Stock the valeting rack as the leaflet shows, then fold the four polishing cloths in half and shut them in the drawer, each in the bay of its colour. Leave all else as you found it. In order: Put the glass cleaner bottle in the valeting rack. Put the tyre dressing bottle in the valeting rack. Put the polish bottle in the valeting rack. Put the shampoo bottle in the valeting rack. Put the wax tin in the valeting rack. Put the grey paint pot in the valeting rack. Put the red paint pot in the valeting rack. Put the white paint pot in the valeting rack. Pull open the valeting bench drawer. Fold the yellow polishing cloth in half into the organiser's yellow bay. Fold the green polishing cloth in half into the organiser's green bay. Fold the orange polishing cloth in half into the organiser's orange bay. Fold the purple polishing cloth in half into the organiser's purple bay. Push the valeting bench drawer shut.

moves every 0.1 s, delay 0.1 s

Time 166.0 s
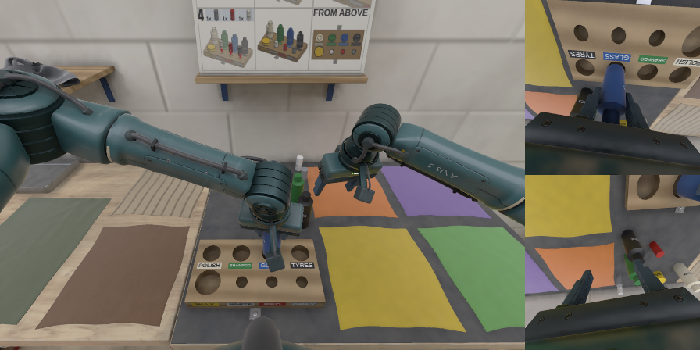C539 R543596350494594534402501480073e607560291 L505606326506594534401500516041e432528307 E500539

L497501500
L498503500
L499505500
L500507500
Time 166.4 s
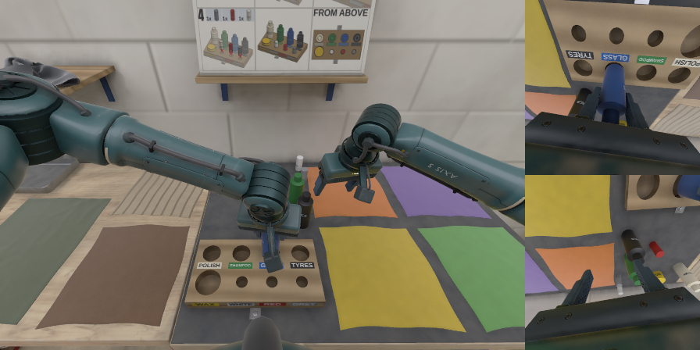C539 R543596350494594534402501480073e607560291 L505607326506594534401500516041e432529307 E500539

L500508500
L500506500
hold
hold
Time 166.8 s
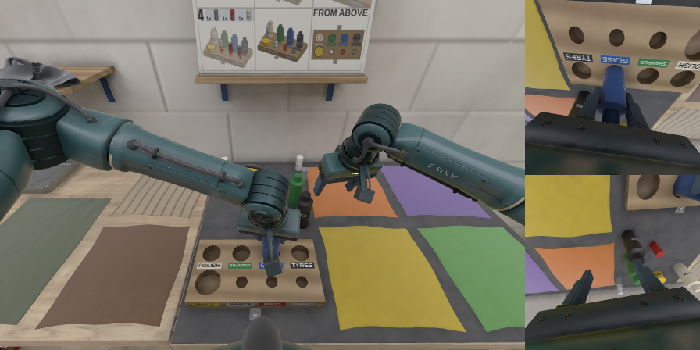C539 R543596350494594534402501480073e607560291 L505610326506594535401501516041e432531308 E500539

hold
L499502500
L499504500
L500507500
L500508500
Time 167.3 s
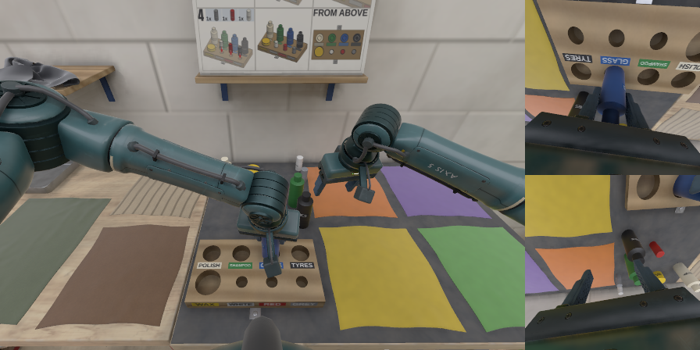C539 R543596350494594534402501480073e607560291 L505611326506594535401501516041e432531308 E500539

L500507500
L500506500
L500504500
hold
